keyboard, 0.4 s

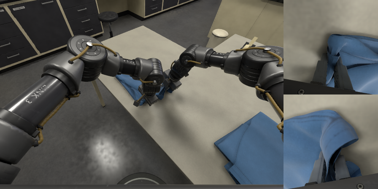R 134 606 522, -28 94 16, 57 30 -76, 14. L 25 610 439, -7 95 30, -56 -28 78, 13. Base. Head 0 52. Camera 628, 0 79 62, 100 0 0

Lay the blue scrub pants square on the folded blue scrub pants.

R> r10 x5 L> r10 s1 i1 x5
